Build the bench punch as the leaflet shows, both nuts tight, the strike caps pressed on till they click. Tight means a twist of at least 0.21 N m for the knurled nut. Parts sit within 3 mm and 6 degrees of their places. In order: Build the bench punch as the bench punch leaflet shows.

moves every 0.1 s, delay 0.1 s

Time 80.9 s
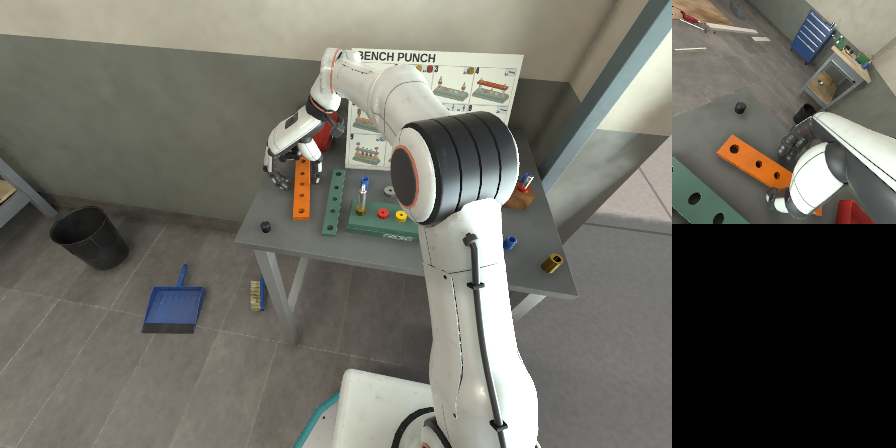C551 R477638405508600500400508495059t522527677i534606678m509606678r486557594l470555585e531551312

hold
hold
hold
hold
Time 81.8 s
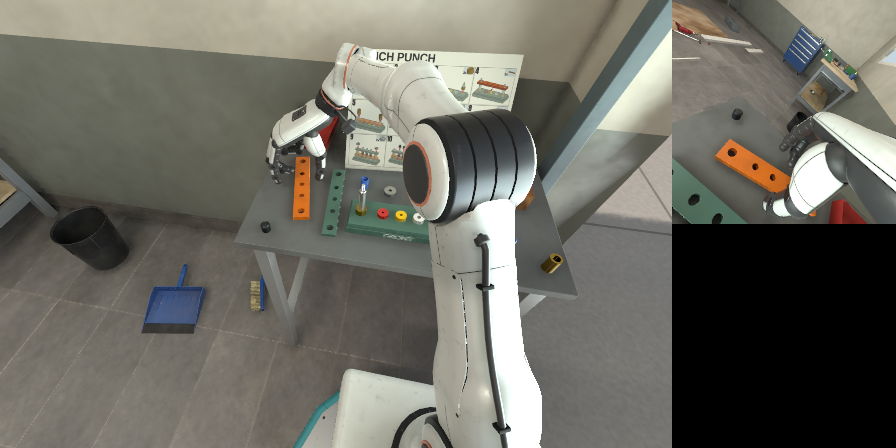C550 R473636411501600500400501493072t521510679i530626681m507579657r486557594l470555585e531552318

Rm501497479
Rm501499491
Rm501500496
hold
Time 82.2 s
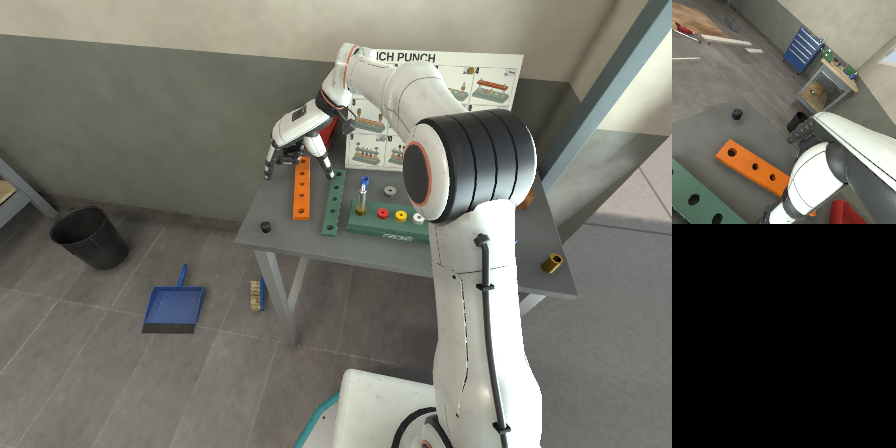C550 R473636411501600500400501493099t521485675i522648676m509561609r486557594l470555585e531552318

hold
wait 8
R501500499t500504501i500488502
R502501498t500510501i500482502
R503502498t500512501i500483501
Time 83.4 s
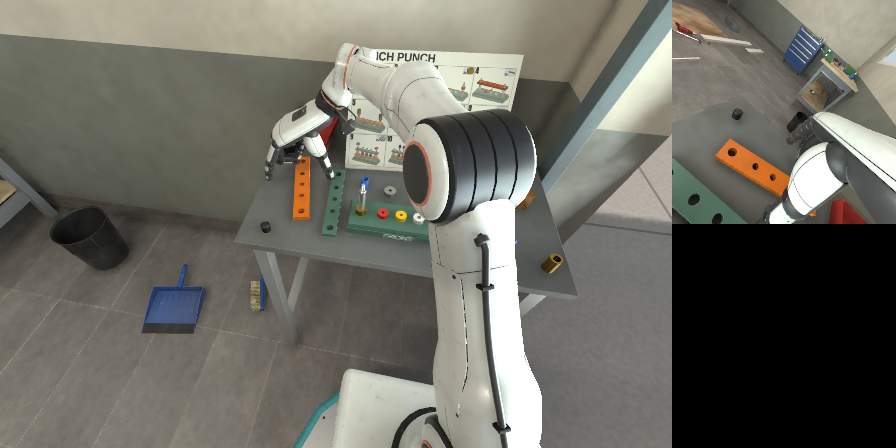C550 R474636411501600500400501493093t522487676i522641677m509562606r486557594l470555585e531552318

R503502499t500513500i500487500
Rt500511500i500487500
Rt500512500i500486500
Rt500512500i500487496
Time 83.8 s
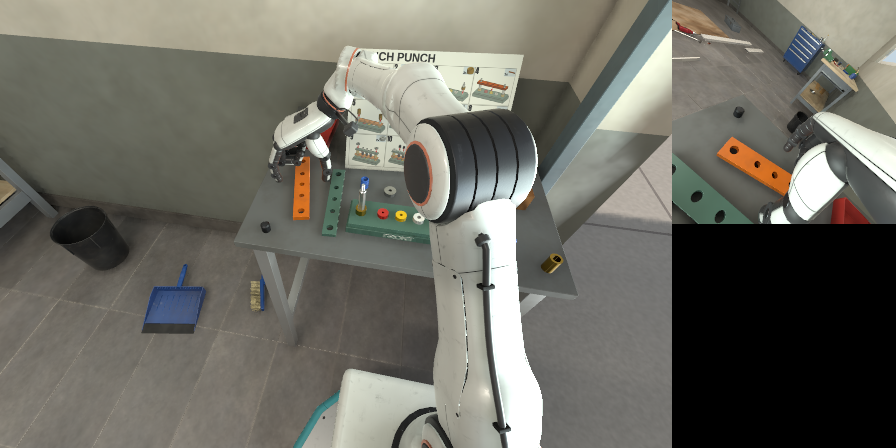C550 R474637411501600500400501493067t522503677i522621678m509562606r486557594l470555585e531552318

Rt500512500i500488488
Rt500511500i501488480
Rt500509496i500496490
Rt500509490i501496491
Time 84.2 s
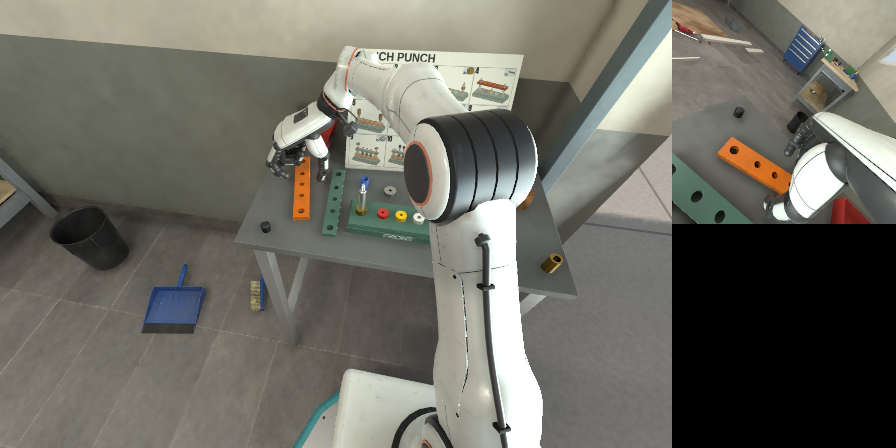C550 R474637411501600500400501493044t522518677i523603662m509562606r486557594l470555585e531552318

Rt501510482
hold
Rt500504490i500500499
Rt499502500i500499499m500500499
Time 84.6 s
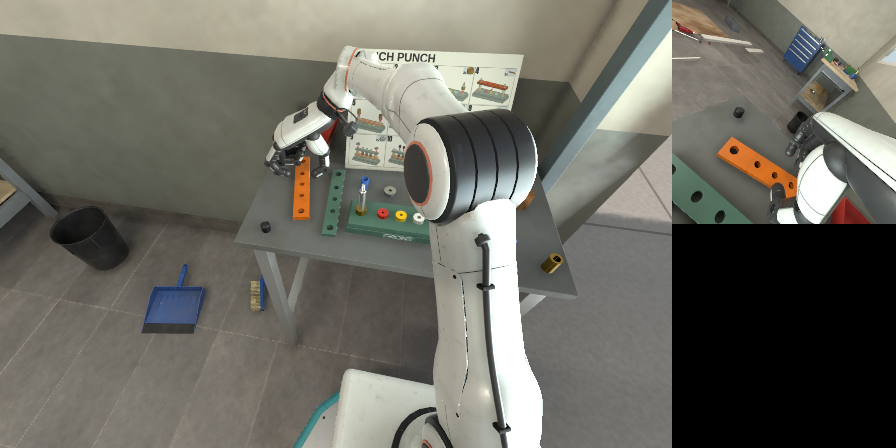C550 R474637411501600500400501493031t523530658i523601657m509562606r486557594l470555585e531552318

Rt500505501i501495498m500500497r500501497l500501498
Rt501502498i500500499m499500500r499500500l501500500
Rt501500496i500502501m500500501r500500501
Rl500500501
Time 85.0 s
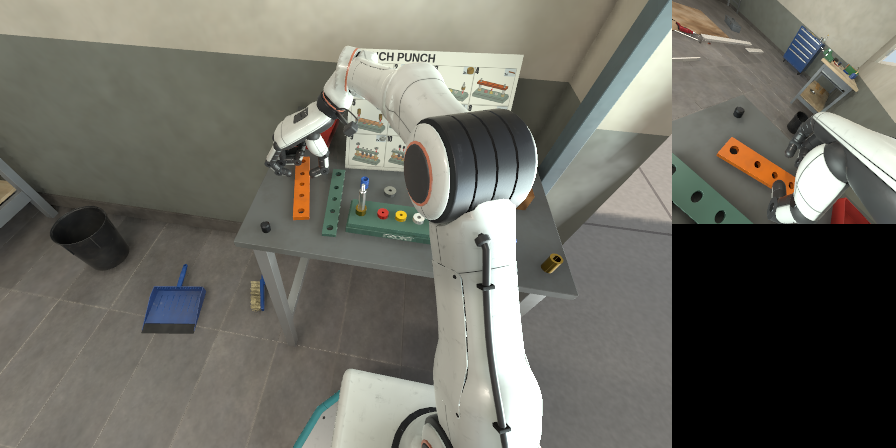C550 R474637411501600500400501493026t523533658i524599655m509562605r486557593l470556584e531552318

Rt500499498
hold
R501502499
R501506499500499500500
R501510500
